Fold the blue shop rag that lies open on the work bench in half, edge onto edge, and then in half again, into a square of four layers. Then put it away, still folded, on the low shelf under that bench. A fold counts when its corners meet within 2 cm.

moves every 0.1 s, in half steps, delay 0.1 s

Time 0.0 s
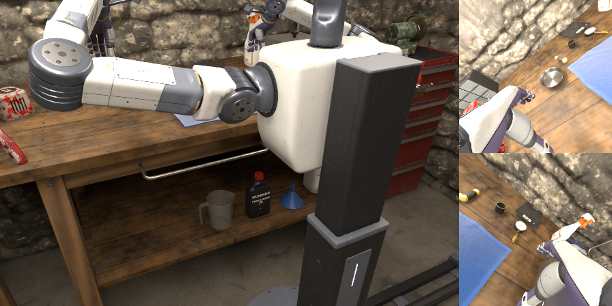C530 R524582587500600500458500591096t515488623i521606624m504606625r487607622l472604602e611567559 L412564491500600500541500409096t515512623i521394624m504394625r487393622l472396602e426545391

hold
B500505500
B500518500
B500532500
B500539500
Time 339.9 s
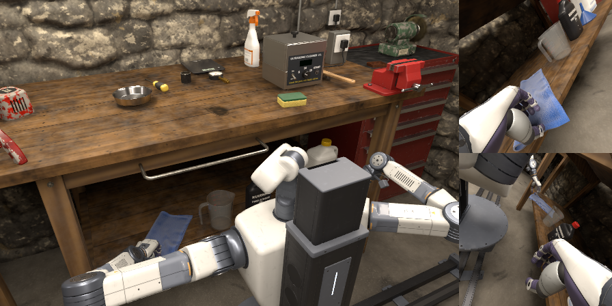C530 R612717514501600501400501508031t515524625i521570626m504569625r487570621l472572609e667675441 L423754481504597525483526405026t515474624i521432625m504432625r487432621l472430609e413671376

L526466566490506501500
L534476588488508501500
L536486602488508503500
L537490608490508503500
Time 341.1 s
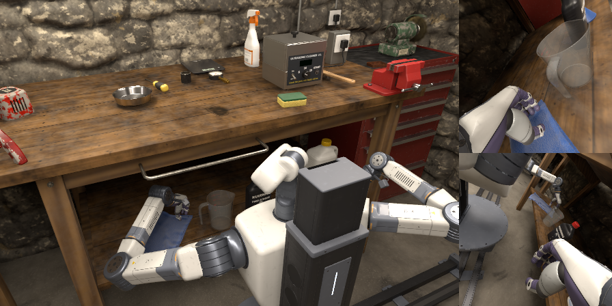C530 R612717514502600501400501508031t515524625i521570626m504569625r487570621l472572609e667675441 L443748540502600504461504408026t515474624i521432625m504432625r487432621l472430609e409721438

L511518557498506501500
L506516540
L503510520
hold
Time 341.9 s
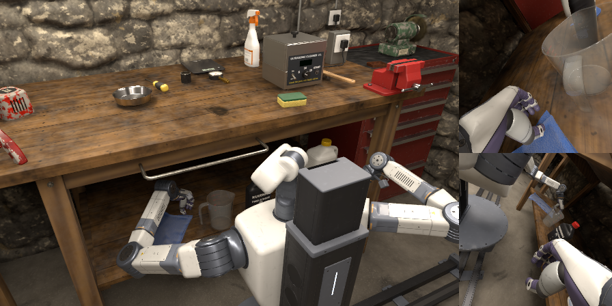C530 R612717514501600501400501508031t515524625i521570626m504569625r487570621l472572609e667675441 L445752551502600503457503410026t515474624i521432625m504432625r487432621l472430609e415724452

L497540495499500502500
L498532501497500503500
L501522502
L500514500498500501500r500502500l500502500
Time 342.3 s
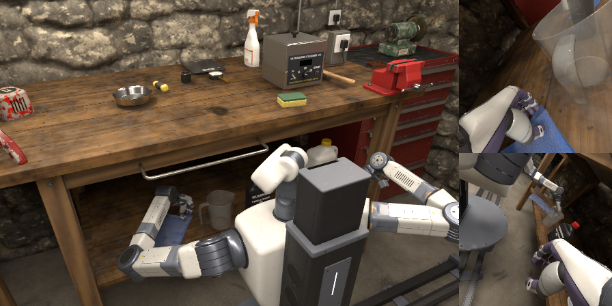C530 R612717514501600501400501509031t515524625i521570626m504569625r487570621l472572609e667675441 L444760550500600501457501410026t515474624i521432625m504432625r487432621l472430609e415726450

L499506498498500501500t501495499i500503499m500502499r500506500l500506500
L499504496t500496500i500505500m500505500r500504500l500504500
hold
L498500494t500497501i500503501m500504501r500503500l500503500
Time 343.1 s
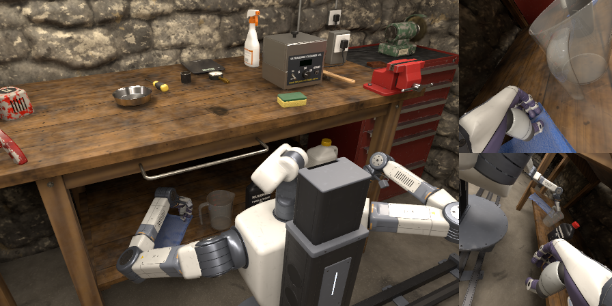C530 R612717514501600501400501509031t515524625i521570626m504569625r487570621l472572609e667675441 L443761549500600501457501410011t515467624i521440626m504440626r487440621l472438609e415726449

L498500492507500496500t500496501i500506500m500506500r500505500l500506500
L496500493507500496500t500496500i500506499m500506499r500505500l500506500
L497500495507500496500t500495500i500507499m500506499r500505500l500506500
L499502496505500497500t500493500i500507499m500506500r500505500l501506500
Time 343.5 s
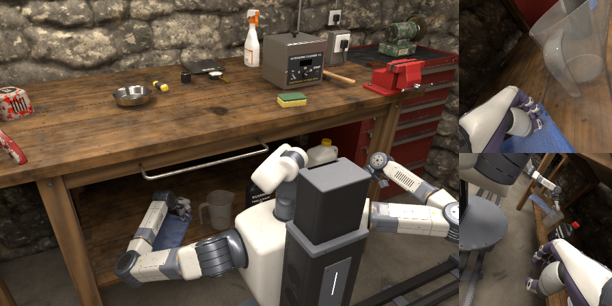C530 R612717514501600501400501509031t515524625i521570626m504569625r487570621l472572609e667675441 L443761547502600506457506410002t515463625i521446626m504447626r487446622l472446609e414727445

L499502498504500499500i500507499m500506500r500505500
Lt501491497m501503498r500505500
Lt502482494i499511496m501506496
Lt503474490i498514494m501509495
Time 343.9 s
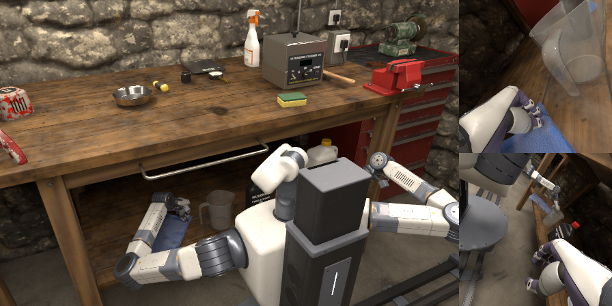C530 R612717514501600501400501509031t515524625i521570626m504569625r487570621l472572609e667675441 L443761547503600508457509410000t514464626i522448626m504448627r487452622l473451609e414728443

Lt503472489i498515494
hold
L500500500
L500492500
L501484502
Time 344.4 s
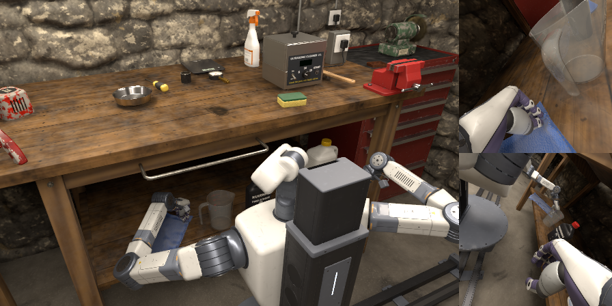C530 R612717514501600501400501509031t515524625i521570626m504569625r487570621l472572609e667675441 L443761547503600508457509410000t514463626i523450626m503450626r487453622l473451609e414728443

L500480508i497513495
L502480514
L503486518
L505492517
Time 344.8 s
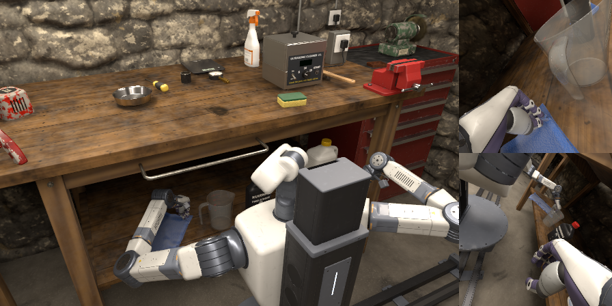C530 R612717514501600501400501508031t515524625i521570626m504569625r487570621l472572609e667675441 L443757548503600508457509410000t514463626i523451625m503450626r487453622l473451609e414727445

L505500517
L502506514
L502506508
hold
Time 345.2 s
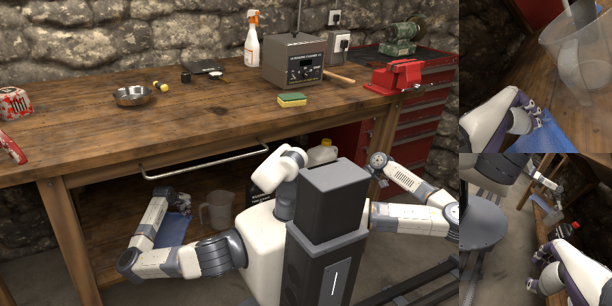C530 R612717514501600501400501508031t515524625i521570626m504569625r487570621l472572609e667675441 L444757552503600508457509410000t514463626i524451625m503450626r487453622l473451609e415727448

hold
hold
hold
L498508499503500497500
L497514497505500497500t503473490
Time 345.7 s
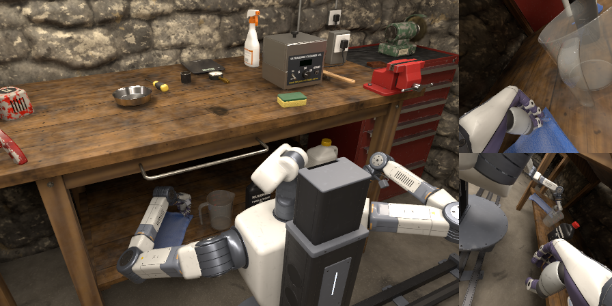C530 R612717514501600501400501508031t515524625i521570626m504569625r487570621l472572609e667675441 L444757552503600508457509410000t514463626i524451625m503450626r487453622l473451609e415727449

L497514497507500496500t503479493i497508497m501505497r500497500l499498500
L499510498507500496500t502490497i498501499m501500499r500494500l499494500
L500506500505500497500t501502498i498492500m501492499r500489500l499490500
L501504502504500499500t502499499i498495500m501496499r500493500l500494500
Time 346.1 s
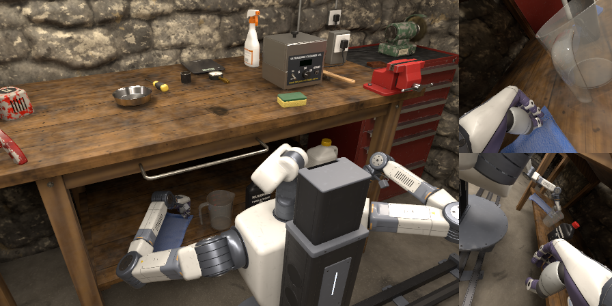C530 R612717514501600501400501508031t515524625i521570626m504569625r487570621l472572609e667675441 L443760552506599513458515411000t513463626i523450626m503448626r487449621l472447609e415729446

L501502504t502506498i498489499m501490499r500492500l500491500
L501500504498500501500t502505499i499490498m500495500l501495500
L503498505496500501500t501509499i500491499m500493500r500493500l500493500
L504500507t500507500i500494500m500495500r500493500l500493500
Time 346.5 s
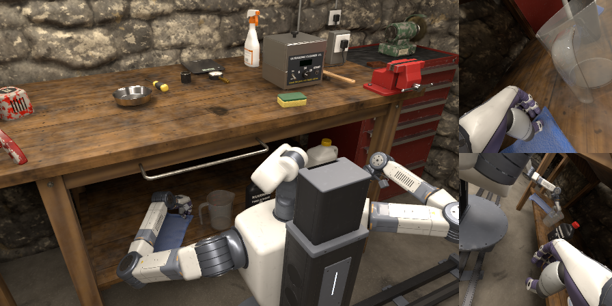C530 R612717514501600501400501509031t515524625i521570626m504569625r487570621l472572609e667675441 L444760553506599513458515411013t516467624i520438624m504439625r487440621l472438609e416729446

L504500507498500501500t499505501m500495500r500493500l500493500
L503498505498500501500i500498501r500496500l500496500
L503498505
L502498506
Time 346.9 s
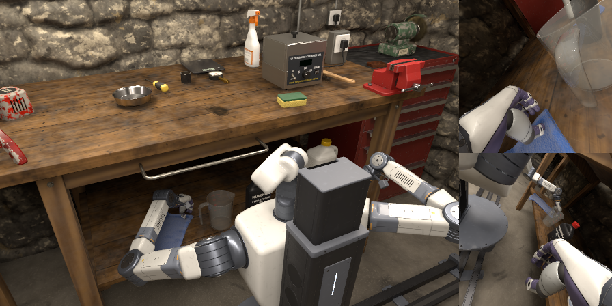C530 R612717514501600501400501509031t515524625i521570626m504569625r487570621l472572609e667675441 L444760554506599512458513410025t515473624i521433625m504434625r487433621l472431609e416729448

L502498506
hold
hold
hold
L499476496t500506500i500494500m500493500r500493500l500493500
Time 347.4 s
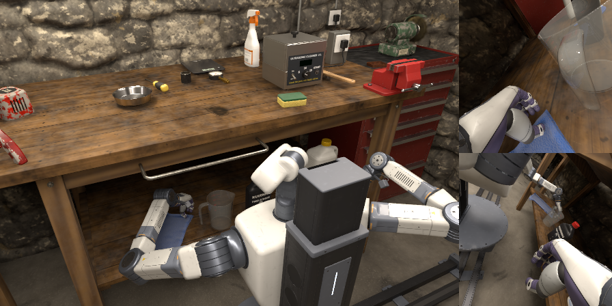C530 R612717514501600501400501508031t515524625i521570626m504569625r487570621l472572609e667675441 L445759555506599512458513410025t515473625i521433625m504433625r487433621l472431609e417729449

L496452486
L487440460502494499500
L480450431504490499500
L472464412506488498500e462476403
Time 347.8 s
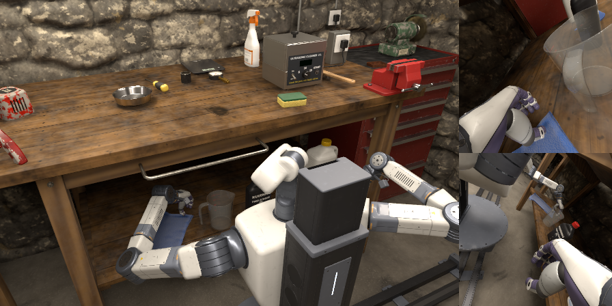C530 R612717514501600501400501509031t515524625i521570626m504569625r487570621l472572609e667675441 L444752551506599512459514410036t515478625i521427625m504427625r487426621l472424609e414726446

L470478404503488497500e465470391
L467488401501488498500
L466494404501488498500
L465500406502488499500
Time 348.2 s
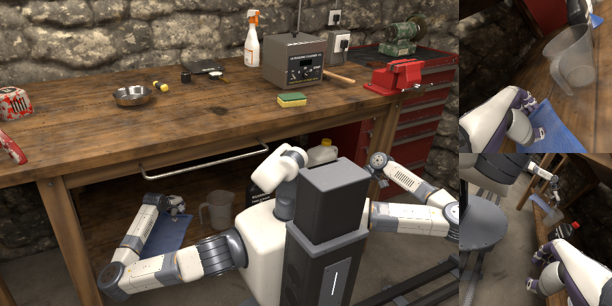C530 R612717514501600501400501509031t515524625i521570626m504569625r487570621l472572609e667675441 L438746532505599516467517407037t515479625i521427625m504426625r487426621l472424609e407720425

L462502405502490499500
L462506405500492500500
L461508407500492500500
L461510407500490500500
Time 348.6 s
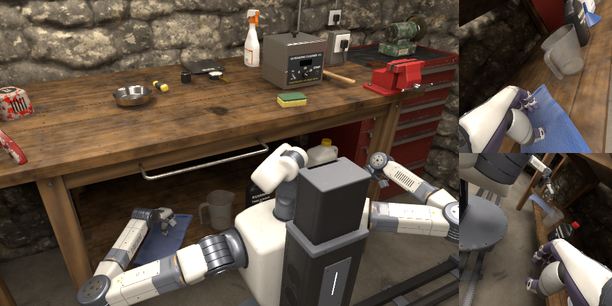C530 R612717514501600501400501509031t515524625i521570626m504569625r487570621l472572609e667675441 L430746512504598518475519405037t515479625i521427625m504426625r487426621l472424609e404706400

L465512408500492500500
L472516417501492498500
L477520430504492499500
L484518446504494499500
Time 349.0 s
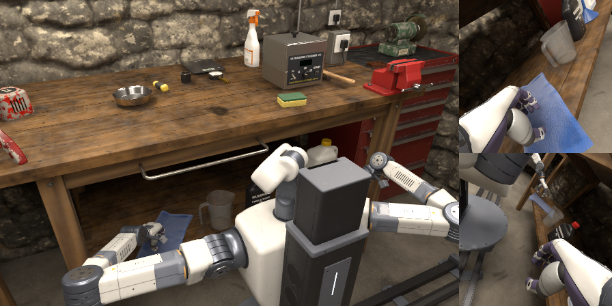C530 R612717514501600501400501509031t515524625i521570626m504569625r487570621l472572609e667675441 L423749493504598519480519404037t515479625i521427625m504426625r487426621l472424609e407675386

L490514461502496499500
L496508478
L500504492
L500500500500500500500
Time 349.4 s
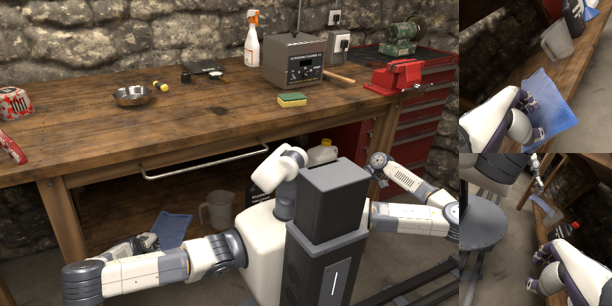C530 R612717514501600501400501509031t515524625i521570626m504569625r487570621l472572609e667675441 L421752485503598521484521404037t515479625i521427625m504426625r487426621l472424609e411667382

hold
L500502500t500503500i500498500m500498500r500498500l500498500
L506512492504500499500
L513522486510500497500
L514526482512500499500
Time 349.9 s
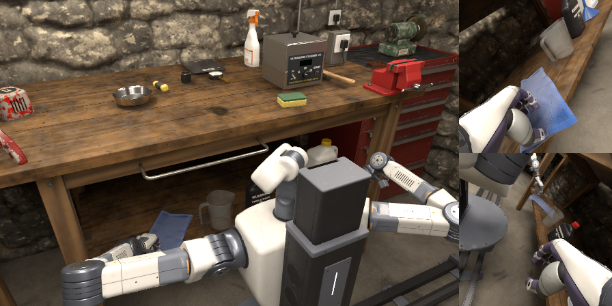C530 R612717514501600501400501509031t515524625i521570626m504569625r487570621l472572609e667675441 L421753484504597522484522404041t515481625i521426625m504425625r487424621l472423609e411668381

L512526482512500499500i500499500
L507524488512500499500
L503520495510500497500
L499520498510500497500
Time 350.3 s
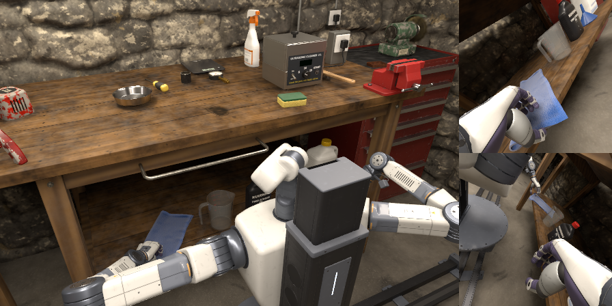C530 R612717514501600501400501508031t515524625i521570626m504569625r487570621l472572609e667675441 L424758481505595531484531406042t515482625i521425625m504424625r487424621l472422609e413677375

L499520498510500499500
L500518500510500499500
L502520499510500497500
L501518502510500497500t501497500i500502500r500503500l500503500
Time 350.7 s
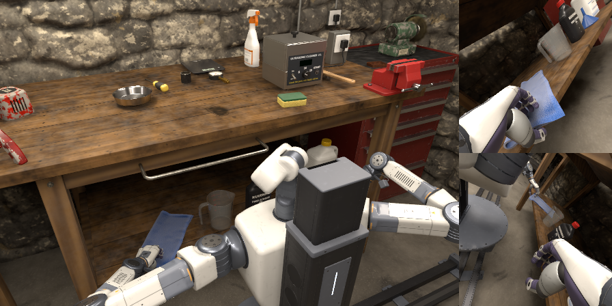C530 R612717514501600501400501509031t515524625i521570626m504569625r487570621l472572609e667675441 L424761481506592538485538409042t515482625i521424625m504424625r487424621l472422609e416687370

L501512502512500499500t501490498i500505499m500502499r500506500l500506500
L503508503512500499500t500495500i500505500m500505500r500505500l500504500e519544485
L503504503514500496500t500497500i500505500r500503500l500503500e515534488
L501502504512502497500t500498501m500504501r500505500l500505500
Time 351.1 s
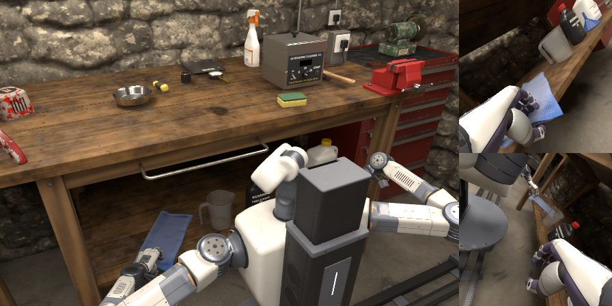C530 R612717514501600501400501509031t515524625i521570626m504569625r487570621l472572609e667675441 L424764482507589545485546412033t515475624i521428625m504426625r487429621l472427609e420697366

L501498504508500498500i500505500m500504500
L501496504t500496500i500505500m500505500r500505500l500505500
L501496502496500501500t500495500i500505500m500505500r500505500l500504500
L498494501490500503500i500505500m500505500r500505500l500506500
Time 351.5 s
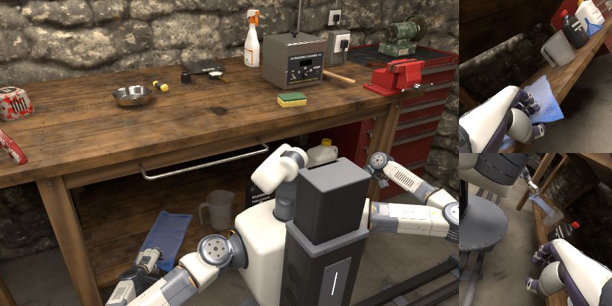C530 R612717514501600501400501509031t515524625i521570626m504569625r487570621l472572609e667675441 L424764483509586551486551415026t515473625i521433625m504432625r487434621l472432609e421701365

L499492502486500504500t500496500i500506500m500505500r500505500l501506500
L499492504484500502500t500496500i500506500m500505500r500505500l501506500
L501494504486500502500t500495500i500506500m500505500r500505500l500506500
L503496503490500501500t500495500i500507500m500506500r500505500l500506500
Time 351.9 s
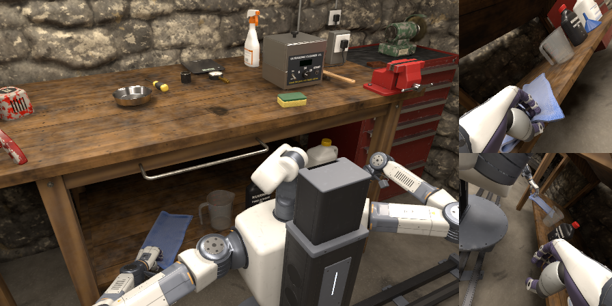C530 R612717514501600501400501508031t515524625i521570626m504569625r487570621l472572609e667675441 L424762483507590543485544411015t515469625i521439626m504437626r487440622l473439610e417692369

L502496501496500501500t500495500i500507500m500506500r500505500l500506500
Lt500494499i500508499m500506499r500505500l500506500
Lt500493499i500508498m500507499r500505500l500506500
Lt500492499i500508498m500507499r500506500
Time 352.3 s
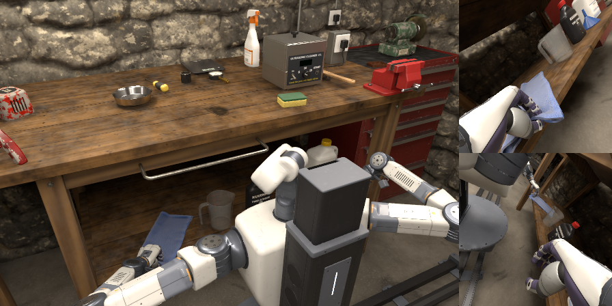C530 R612717514501600501400501508031t515524625i521570626m504569625r487570621l472572609e667675441 L424761484507592539485540409007t515465625i521445627m504443626r487446622l472446610e414687372

Re500498500 Lt500497499i500503499m500506499r500506500e504510493
Lm500507499
L498500501t500490497i499505498m500503498
Lt501482495i499509497m501504497
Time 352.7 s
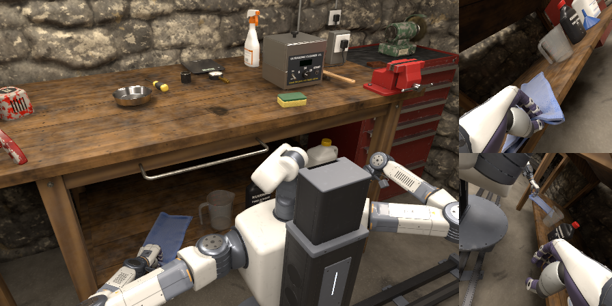C530 R612717514501600501400501508031t515524625i521570626m504569625r487570621l472572609e667675441 L424761484506592539485540410005t515467626i521446626m504447627r487452622l472451610e415688371

L500500500t502474491i499513495m501506496
Lt502474490i499514494
hold
hold
L499492496498500501500
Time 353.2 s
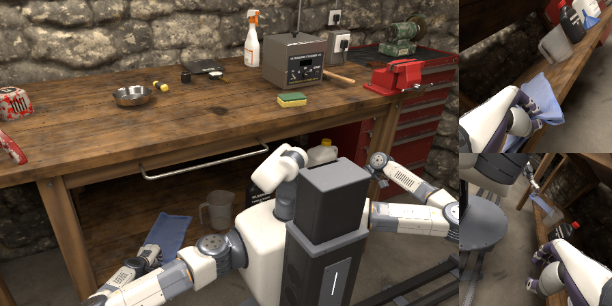C530 R612717514501600501400501508031t515524625i521570626m504569625r487570621l472572609e667675441 L424761484506592539485540410003t515464625i521447626m504446626r487453622l472451610e415688371

L499482496496500499500i499514495
L500474500492500500500
L502468506492500502500
L503464510492502502500
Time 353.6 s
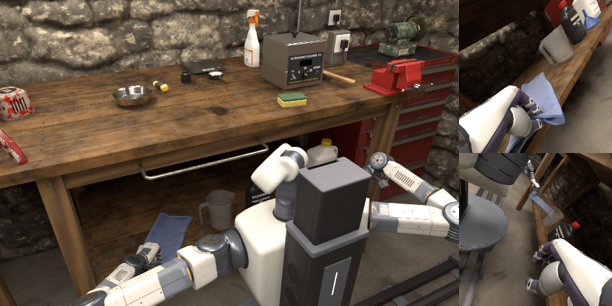C530 R612717514501600501400501509031t515524625i521570626m504569625r487570621l472572609e667675441 L424758483506593536485537408002t516464625i523447626m504446626r487453622l472451610e414683372

L501462510490500501500e493452520
L503464512490500501500
L505460519490500501500
L506448530486502502500
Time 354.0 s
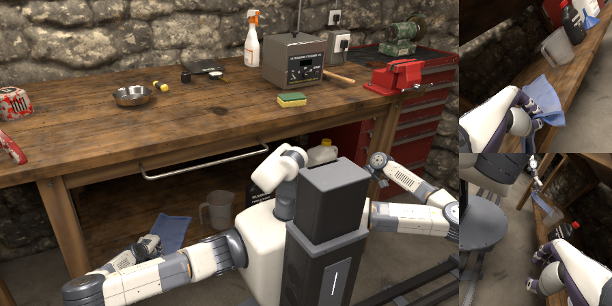C530 R612717514501600501400501508031t515524625i521570626m504569625r487570621l472572609e667675441 L424751485505595530484530406002t516464625i523448626m504447626r487453622l472451610e413673377

L506440540484500502500
L509438547486500504500
L510444553488500503500
L510452560490500501500
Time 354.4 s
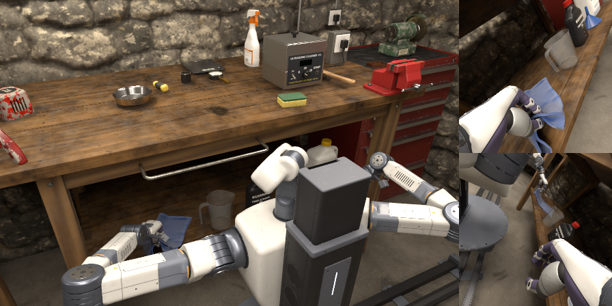C530 R612717514501600501400501508031t515524625i521570626m504569625r487570621l472572609e667675441 L426740492503598520483520404002t516465625i523448626m504447626r487453622l472451610e410673382

L509460566492500500500
L510468568490500503500
L513476571488500503500
L513486573486500504500e487586621
